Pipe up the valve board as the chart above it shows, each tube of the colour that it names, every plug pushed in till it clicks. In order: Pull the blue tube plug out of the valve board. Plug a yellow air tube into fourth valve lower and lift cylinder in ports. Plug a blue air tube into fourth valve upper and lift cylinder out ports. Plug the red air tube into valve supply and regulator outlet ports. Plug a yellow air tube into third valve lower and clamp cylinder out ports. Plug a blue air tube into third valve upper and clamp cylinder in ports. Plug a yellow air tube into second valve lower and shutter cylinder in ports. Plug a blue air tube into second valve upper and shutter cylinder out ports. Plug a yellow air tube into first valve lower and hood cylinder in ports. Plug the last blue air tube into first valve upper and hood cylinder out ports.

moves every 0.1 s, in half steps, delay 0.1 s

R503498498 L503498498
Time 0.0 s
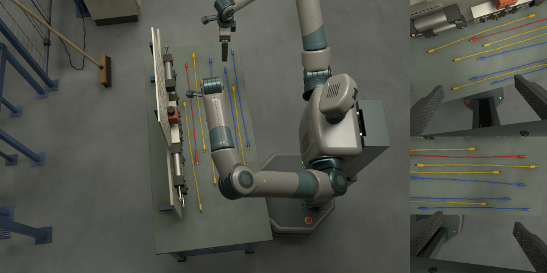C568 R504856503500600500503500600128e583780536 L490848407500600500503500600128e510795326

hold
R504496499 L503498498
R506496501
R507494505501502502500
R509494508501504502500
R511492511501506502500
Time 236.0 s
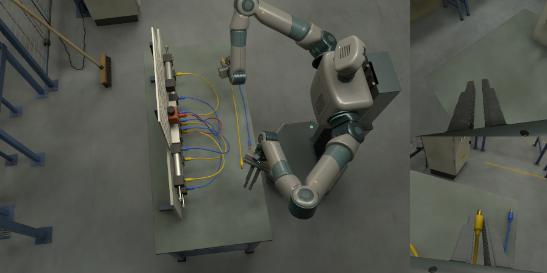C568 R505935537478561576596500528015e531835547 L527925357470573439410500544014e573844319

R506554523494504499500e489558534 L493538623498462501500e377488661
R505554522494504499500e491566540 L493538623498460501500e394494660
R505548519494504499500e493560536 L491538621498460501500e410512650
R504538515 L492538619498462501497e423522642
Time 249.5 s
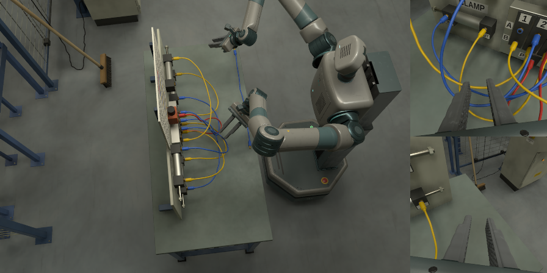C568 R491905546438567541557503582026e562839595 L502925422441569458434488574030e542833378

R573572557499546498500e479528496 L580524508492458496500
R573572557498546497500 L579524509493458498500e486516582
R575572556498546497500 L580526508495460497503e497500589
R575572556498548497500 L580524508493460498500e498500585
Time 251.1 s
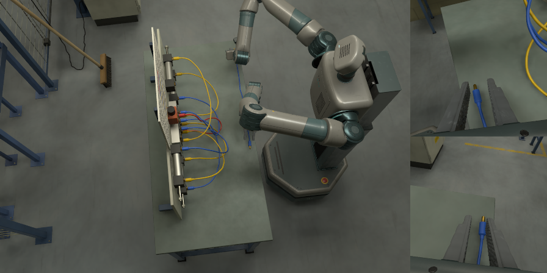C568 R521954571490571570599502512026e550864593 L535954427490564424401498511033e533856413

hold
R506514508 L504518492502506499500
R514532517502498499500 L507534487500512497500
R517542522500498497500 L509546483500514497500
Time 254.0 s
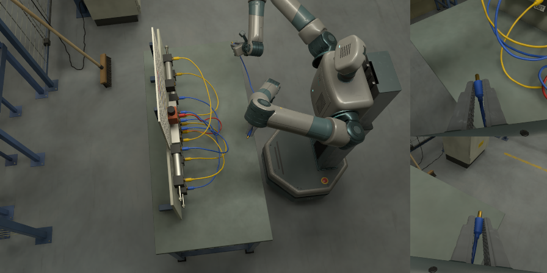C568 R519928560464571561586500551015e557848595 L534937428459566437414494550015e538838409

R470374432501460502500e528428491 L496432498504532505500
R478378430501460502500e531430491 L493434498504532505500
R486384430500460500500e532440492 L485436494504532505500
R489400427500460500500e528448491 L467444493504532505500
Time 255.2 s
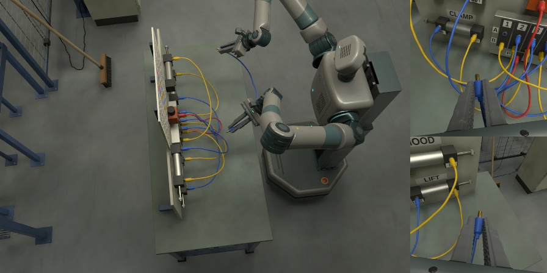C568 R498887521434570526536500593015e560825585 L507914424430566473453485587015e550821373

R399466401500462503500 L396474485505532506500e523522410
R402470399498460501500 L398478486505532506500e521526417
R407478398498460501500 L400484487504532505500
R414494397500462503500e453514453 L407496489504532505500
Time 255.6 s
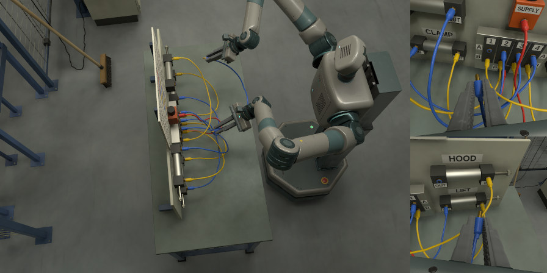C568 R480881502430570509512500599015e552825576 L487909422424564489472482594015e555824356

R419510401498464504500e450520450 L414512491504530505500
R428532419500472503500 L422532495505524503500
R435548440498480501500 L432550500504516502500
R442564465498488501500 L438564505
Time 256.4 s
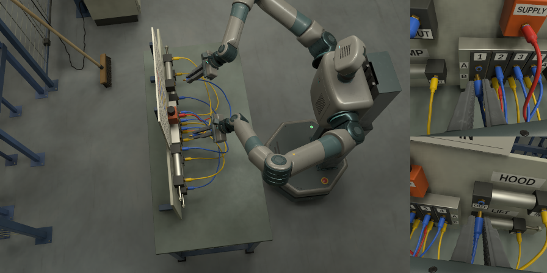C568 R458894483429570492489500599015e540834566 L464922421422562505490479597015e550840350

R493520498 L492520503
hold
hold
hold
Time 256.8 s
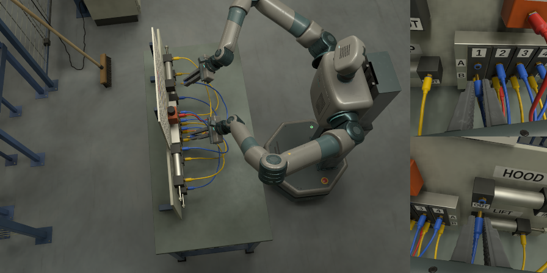C568 R455899483429570492489500599015e538837565 L461927422422562505490479597015e547843352

hold
hold
hold
R503496500
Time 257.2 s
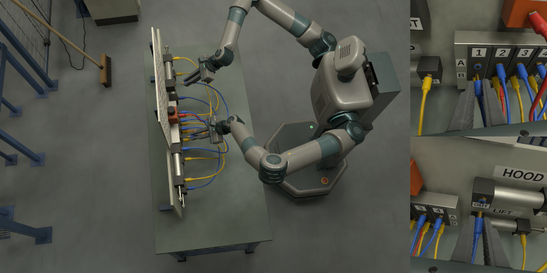C568 R455899483429570492490500599015e538837565 L461927422422562505490479597015e547844352

L503496500
hold
hold
hold
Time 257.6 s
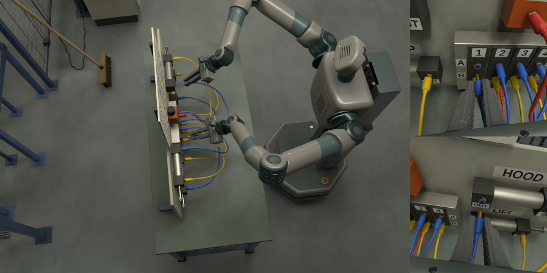C568 R455899483429570492490500599015e538837565 L461927422422562505490479597015e547843352

R491498502 L493496501
R480498500 L483496501499500498500
R477498500 L480496500
R480498498 L482498499
R485498497 L486498498
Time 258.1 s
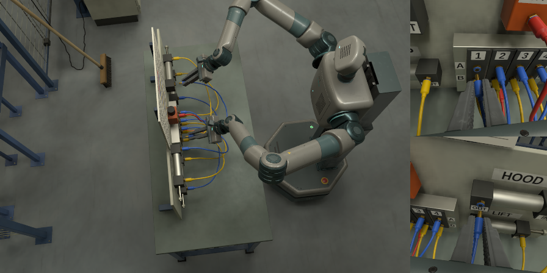C568 R452899483429570492490500599015e537838564 L459927423422562505490479597015e546843353

R485496497 L486498498
R485496497 L485498497
R485498497 L485498497
R489498499
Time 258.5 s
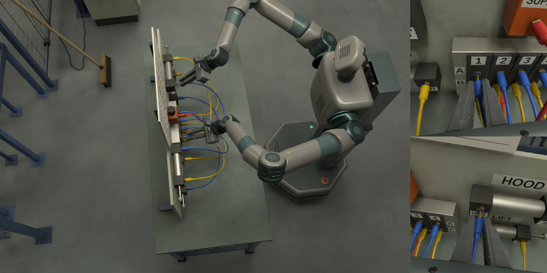C568 R449899483429570492490500599015e536838563 L456927422422563505490479597015e546844354

hold
L490498497501500502500
hold
hold
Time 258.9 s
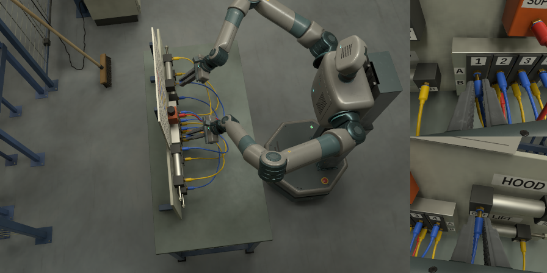C568 R449899483429570492490500599015e536839562 L456927422423563505490480597015e546844354

hold
R504500499e503494500 L504498499
R516500500e507492505 L516498500
R517500502500500500500e504496505 L516498500501502494500
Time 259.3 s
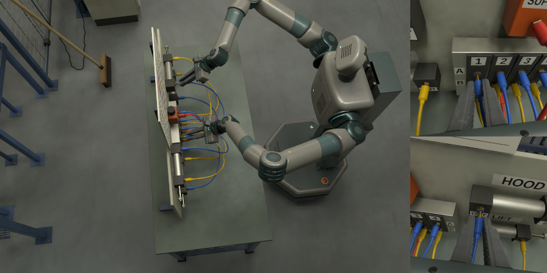C568 R449899483429570492490500599015e536838562 L456927422423563506490479597015e546844354

R513500500501500494500e500498497 L513498500502504486500e503492498
R503496500 L503494500e500500497
R494496499502500496500 L494496499501502492500e498510497
R486498498 L486498498
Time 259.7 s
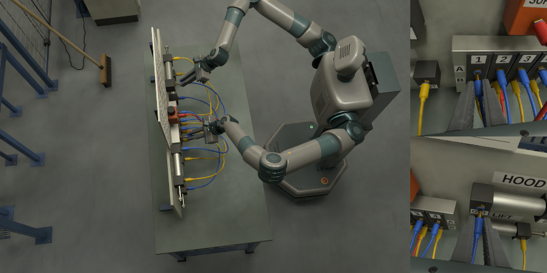C568 R450899483430571493490500599015e537837562 L457927422427568507490479597015e547843353

R485500497 L485500497
R489498499 L489498499
hold
hold
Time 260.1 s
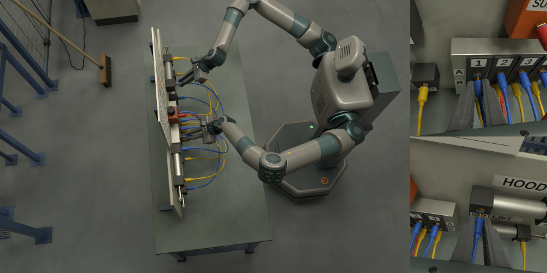C568 R448899483431572493489500599015e536837561 L455927422428569508490479597015e546844353

hold
hold
R489498499 L489496496
R480498498 L479496496
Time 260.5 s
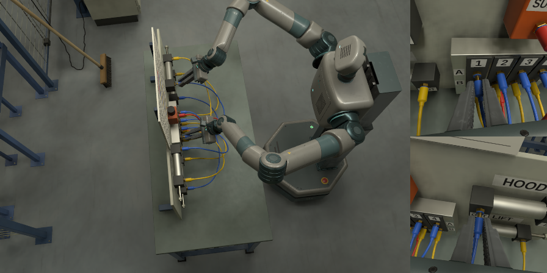C568 R448899483431572493489500599015e536837561 L455927422428569508490479597015e546844353

R473498498 L473496495
R473498498 L473496495
L476496496
R479500499
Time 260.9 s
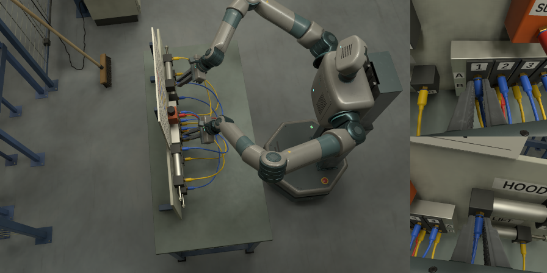C568 R446899483432573493489500599015e535838559 L453927422428569508490479597015e546844354

hold
hold
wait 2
R494500499 L493496498
R501500502 L499496498
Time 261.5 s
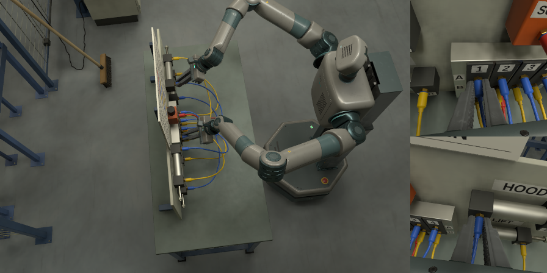C568 R445899482432573493489500599015e535838559 L452927422428569507490479597015e545844355

R503500500 L502496499
R503500500500500503510 L502496499500500503510
R503500500498500501509 L502496499501500502509
R503498500500500500500
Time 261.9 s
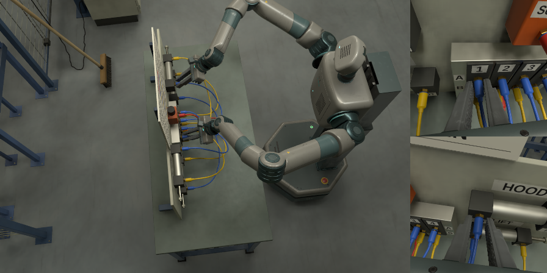C568 R445900483431572493490500599025e535838560 L451927422428569507490479597025e545844354

L504498499
R509490498 L507494499
R526476500 L525478496
R544456504 L545458495
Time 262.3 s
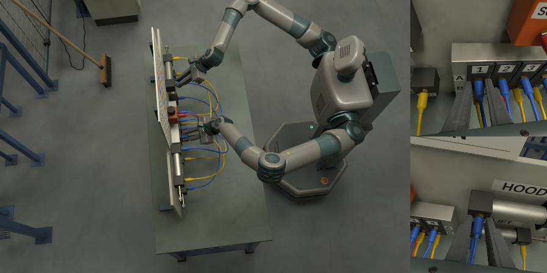C568 R446899483431572493490500599024e535837560 L452926422427568508490479597024e546844353

R561434506 L563436493498500501500
R570420508 L573424493
R577412508 L582416491497500500500
R580410511500500500504e544448524 L585412489496500498504
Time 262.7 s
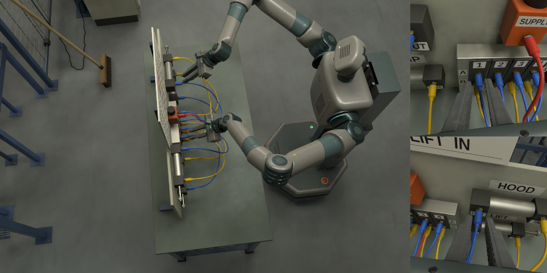C568 R457887484431572493489500599024e541831565 L464915421427568508491479597024e553836348

R586414519 L592414481
R593424528500500500506 L597420474493500498506e563430473
R601438538 L605430465490498497500
R606450547501500502506 L610438459486498498506
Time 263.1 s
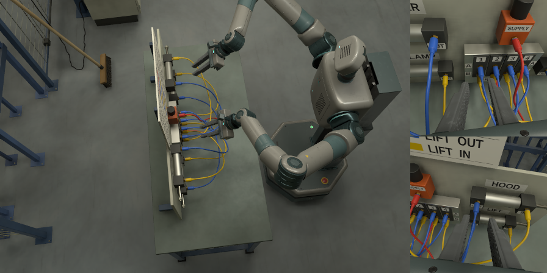C568 R469875487430571493489500599034e548824569 L477903418427568506491482598034e560827344

R608460553 L615444455485498497500
R603466554498500501500e562492563 L609450455485500497500e575450469
R574478539 L580464465
R542488521
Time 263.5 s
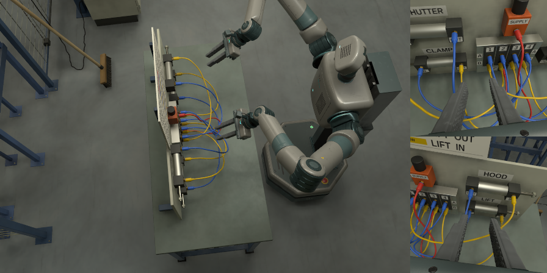C568 R486868495429570492489500599040e559822580 L495894411428569500490489599040e573817338

hold
R501500502502502499500 L502500496
hold
hold
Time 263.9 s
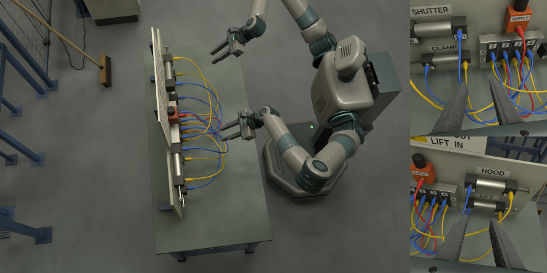C568 R489868497430571492490500599040e562822583 L498893409428570499490491599040e577815336

hold
hold
hold
R502498499
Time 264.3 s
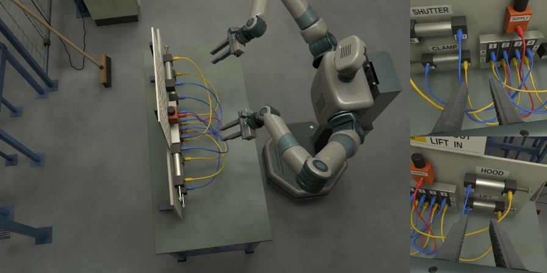C568 R490868497430571493490500599040e562821583 L498892409428570499490491599040e577815336

L503498500
hold
hold
hold
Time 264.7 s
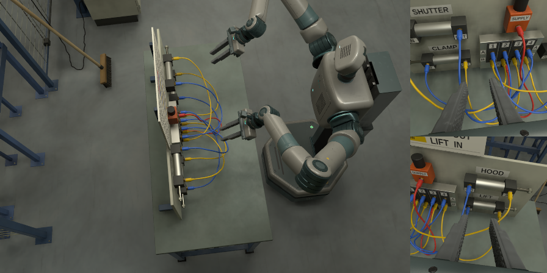C568 R489868497430571493490500599040e562821583 L498892409428570499490491599040e577815337

hold
hold
hold
hold
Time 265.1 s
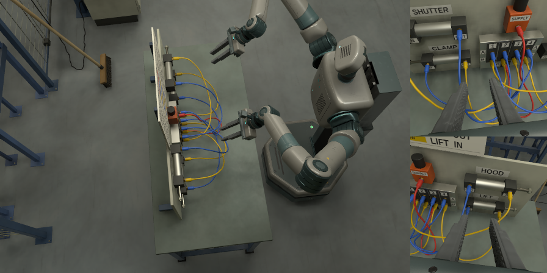C568 R489868497430571493490500599040e562821583 L498892409428570499490491599040e577815337

hold
hold
hold
hold
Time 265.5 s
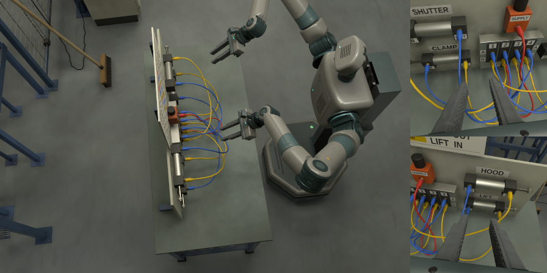C568 R489868497430571493490500599040e562821583 L498892409428570499490491599040e577815337

done
